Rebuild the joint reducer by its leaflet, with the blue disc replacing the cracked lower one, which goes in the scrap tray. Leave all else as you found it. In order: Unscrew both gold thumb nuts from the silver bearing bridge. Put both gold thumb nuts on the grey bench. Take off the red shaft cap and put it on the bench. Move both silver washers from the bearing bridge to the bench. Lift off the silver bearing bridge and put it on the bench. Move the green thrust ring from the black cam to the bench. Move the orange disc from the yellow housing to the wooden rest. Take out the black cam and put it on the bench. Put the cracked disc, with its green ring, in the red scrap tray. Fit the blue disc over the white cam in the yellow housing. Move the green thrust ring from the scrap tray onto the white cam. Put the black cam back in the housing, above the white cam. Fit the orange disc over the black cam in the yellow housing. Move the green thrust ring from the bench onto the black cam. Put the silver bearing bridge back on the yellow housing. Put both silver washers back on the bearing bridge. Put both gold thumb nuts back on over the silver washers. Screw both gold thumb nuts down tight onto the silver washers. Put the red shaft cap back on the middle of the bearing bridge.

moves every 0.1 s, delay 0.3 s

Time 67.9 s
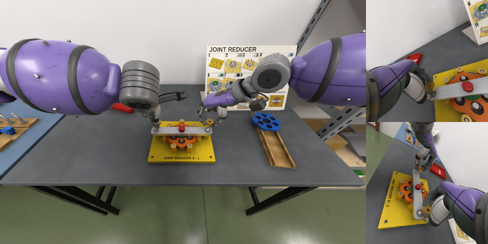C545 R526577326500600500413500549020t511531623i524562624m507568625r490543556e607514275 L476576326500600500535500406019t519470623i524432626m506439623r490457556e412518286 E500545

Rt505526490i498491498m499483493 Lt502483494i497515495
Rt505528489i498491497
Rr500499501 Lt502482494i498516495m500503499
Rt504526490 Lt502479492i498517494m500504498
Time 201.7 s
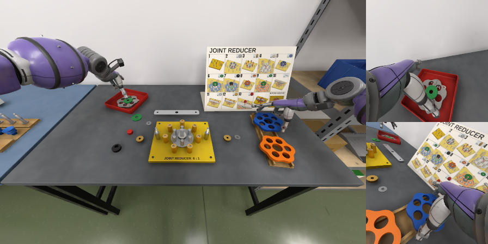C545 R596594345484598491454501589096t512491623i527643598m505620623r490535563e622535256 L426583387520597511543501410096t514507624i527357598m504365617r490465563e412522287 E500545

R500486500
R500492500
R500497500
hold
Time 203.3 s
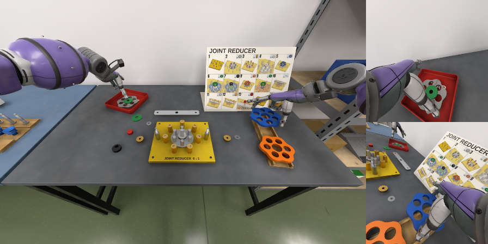C545 R584585343486598488442501581096t512491623i527643598m505620623r490535563e621533259 L426583387520597511543501410096t514507624i527357598m504365617r490465563e412522287 E500545

R456492492499484501500
R454491492499484502500
R453495491499484502500
R451496491500483501500e484499522
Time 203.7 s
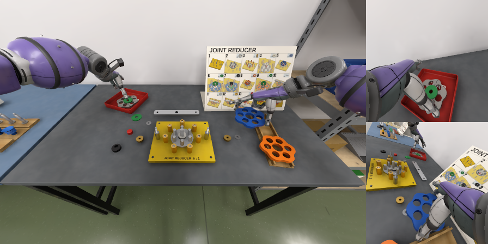C545 R565582339488598484424501565096t512491623i527643598m505620623r490535563e617532265 L426583387520597511543501410096t514507624i527357598m504365617r490465563e412521287 E500545

R450498491499483501500e480499525
R452499492499483501500e478500525
R453500492499483501500
R454500493499483501500
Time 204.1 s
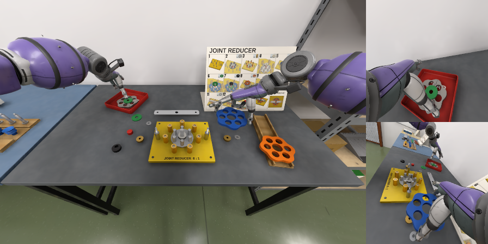C545 R545579334491598481410500544096t512491623i527643598m505620623r490535563e610532275 L426583387520597511543501410096t514507624i527357598m504365617r490465563e412521287 E500545

R453500493499483501500
R452501491499483501500e465501526
R455502491499483501500
R462503493499485500500
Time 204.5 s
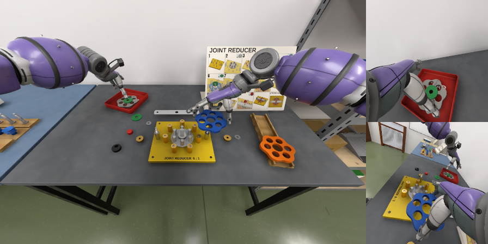C545 R525579331495597477402500520096t512491623i527643598m505620623r490535563e598533286 L426583387520597511543501410096t514507624i527357598m504365617r490465563e412521287 E500545

R470509494499490500500
R479512496500494501500
R489515498500497501500
R496515499
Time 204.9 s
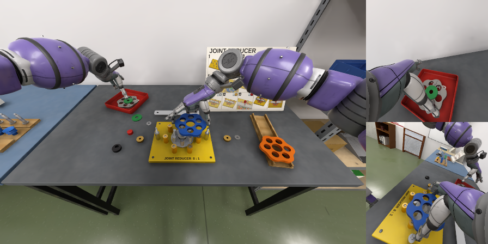C545 R507581327501597475400500496096t512491623i527643598m505620623r490535563e584535294 L426583387520597511543501410096t514507624i527357598m504365617r490465563e412522287 E500545

R499510500
R500506500
hold
hold
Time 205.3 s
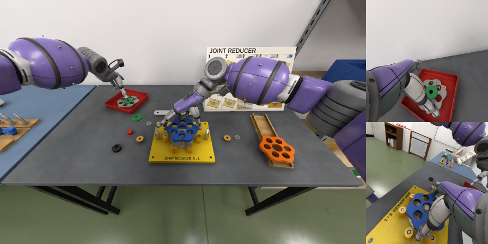C545 R503587326501597475400499492096t512491623i527643598m505620623r490535563e581539295 L426583387520597511543501410096t514507624i527357598m504365617r490465563e412522287 E500545

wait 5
R500500500
R499501500499500500500
hold
R499502501
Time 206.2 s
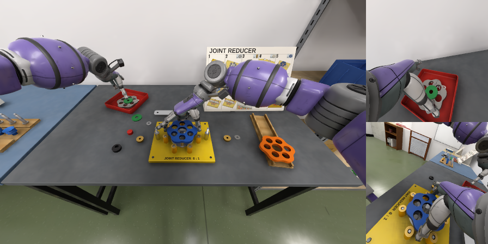C545 R503588326501597475400499493096t512491623i527643598m505620623r490535563e581539295 L426583387520597511543501410096t514507624i527357598m504365617r490465563e412522287 E500545

R500502501
R501503500
R501503500
R500504500e500498501
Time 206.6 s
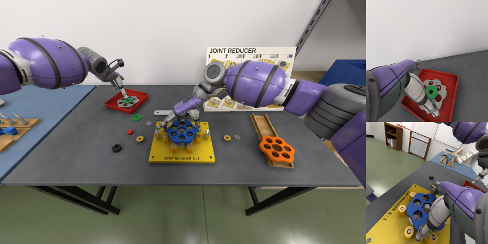C545 R503589327501597474400499493096t512491623i527643598m505620623r490535563e580539295 L426583387520597511543501410096t514507624i527357598m504365617r490465563e412522287 E500545

R500504500
R500503499
R499502500
R499504500
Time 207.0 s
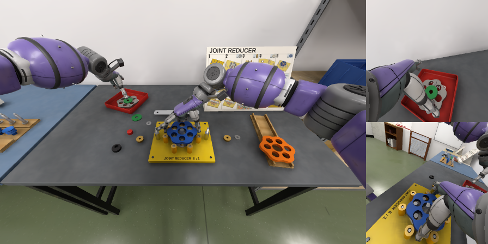C545 R503590326501597474400499492096t512491623i527643598m505620623r490535563e581539295 L426583387520597511543501410096t514507624i527357598m504365617r490465563e412521287 E500545

R500504500
R500504500
R500503500
R500503500
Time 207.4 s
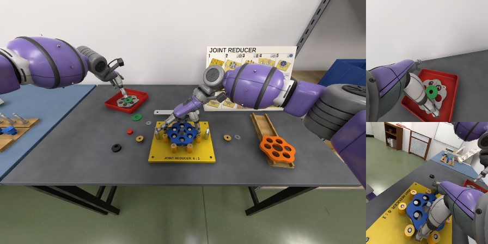C545 R503592326501597474400499493096t512491623i527643598m505620623r490535563e580540295 L426583387520597511543501410096t514507624i527357598m504365617r490465563e412521286 E500545

R500504500
R500504500
R500504500
R500505499 L500500500
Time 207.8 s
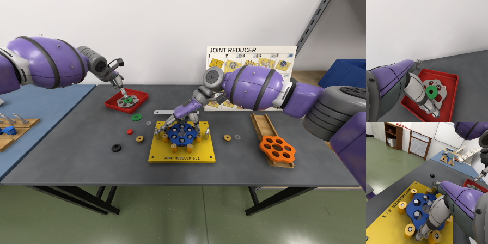C545 R503593326501597474400499493096t512491623i527643598m505620623r490535563e580540295 L426583387520597511543501410096t514507624i527357598m504365617r490465563e412521287 E500545

R500506499
R500507499
hold
hold
hold
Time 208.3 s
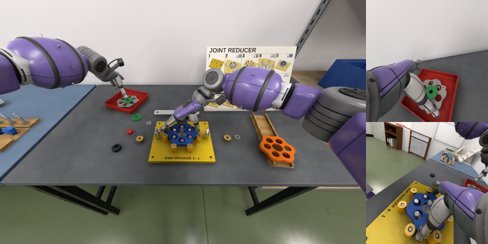C545 R502594326501597474400499493096t512490623i527643598m505620623r490535563e580541295 L426583387520597511543501410096t514507624i527357598m504365617r490465563e412521287 E500545

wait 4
R501502499500500502500
R501500499500500504500
hold
R501501500
hold
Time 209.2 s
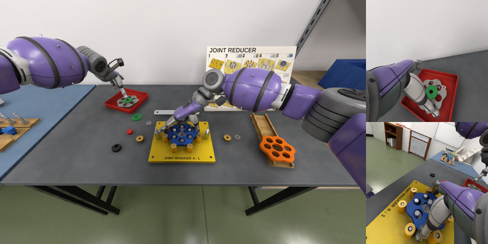C545 R503594326499597475400497493096t511490623i527643598m505620623r490535563e581542294 L426583387520597511543501410096t514507624i527357598m504365617r490465563e412521287 E500545

R500502500
R500503500
R500504500
R500505500
R500506500
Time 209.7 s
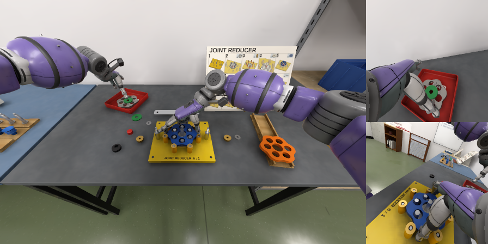C545 R503594326497597474400495493096t512490623i527643598m505620623r490535563e581542294 L426583387520597511543501410096t514507624i527357598m504365617r490465563e412521287 E500545

R500506500
R500506500
hold
R500504499
Rt500511502m498509496
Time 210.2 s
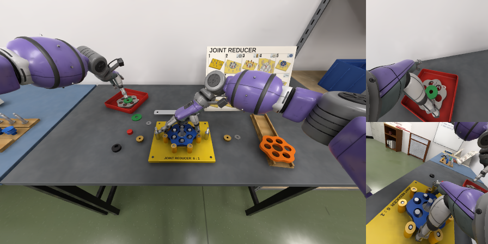C545 R503595327497597474400495493096t512491623i527643598m505620623r490535563e581543294 L426583387520597511543501410096t514507624i527357598m504365617r490465563e412521287 E500545

Rm497514494
Rm497517492
Rm499505498
Rm501495503
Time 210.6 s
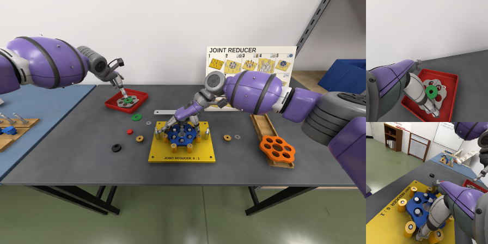C545 R503596327498597474400496493096t511492624i527643598m504624622r490535563e581543294 L426583387520597511543501410096t514507624i527357598m504365617r490465563e412521287 E500545

Rm502490505
hold
hold
Rt500492498m500507497
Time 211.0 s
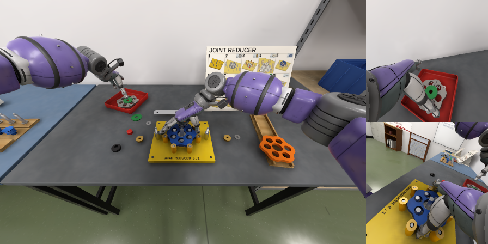C545 R503596326498597474400496493096t512494624i527643598m503629620r490535563e581543294 L426583387520597511543501410096t514507624i527357598m504365617r490465563e412521287 E500545

Rt500488496
Rt501491496
hold
Rt501503502
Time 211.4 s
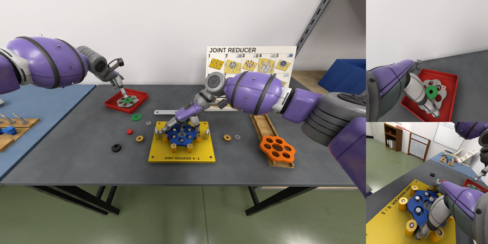C545 R503596326498597474400496493096t511488622i527643598m504632619r490535563e581543294 L426583387520597511543501410096t514507624i527357598m504365617r490465563e412521287 E500545

Rt501507504
Rt496513504
Rt497517503
Rt497519502
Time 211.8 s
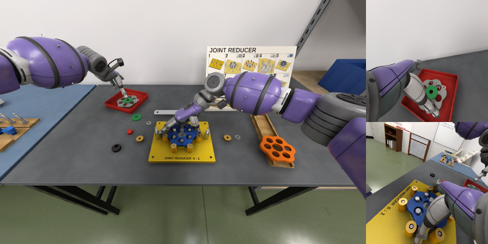C545 R503596326497597474400495493096t513485622i527643598m504633618r490535563e581543294 L426583387520597511543501410096t514507624i527357598m504365617r490465563e412521287 E500545

Rt497517502
Rt497514502
R497500500t498511502
R497500500t500507501
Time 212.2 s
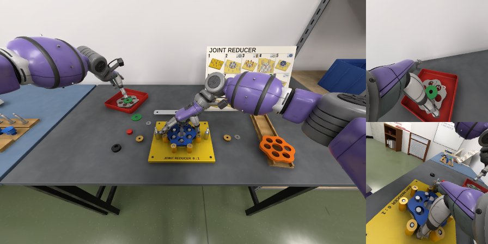C545 R503596326497597474400495493096t511496624i527643598m504633618r490535563e581543294 L426583387520597511543501410096t514507624i527357598m504365617r490465563e412521287 E500545

R498500499t502506500
R499500499t504507500
R501500499t505506501
R501499499t506506501
R501499499t505506501
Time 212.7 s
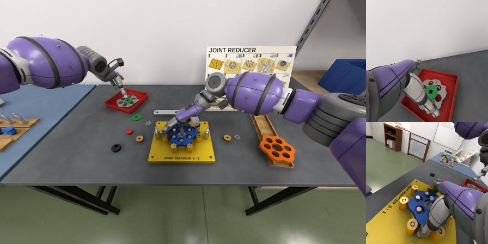C545 R504596326497597474400495493096t511497624i527643598m504633618r490535563e582543294 L426583387520597511543501410096t514507624i527357598m504365617r490465563e412521286 E500545

R501499499
Rt502507501
Rt500507501
R500500498t498507501
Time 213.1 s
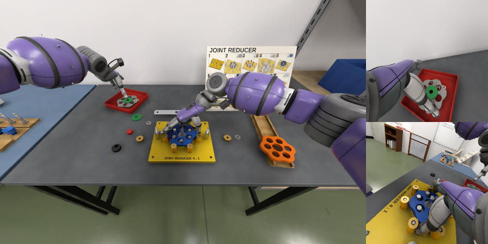C545 R505596326497597474400495493096t516500624i527643598m504633618r490535563e583543293 L426583387520597511543501410096t514507624i527357598m504365617r490465563e412521286 E500545

Rt497508501
R500500499t497508501
hold
Rt500508501
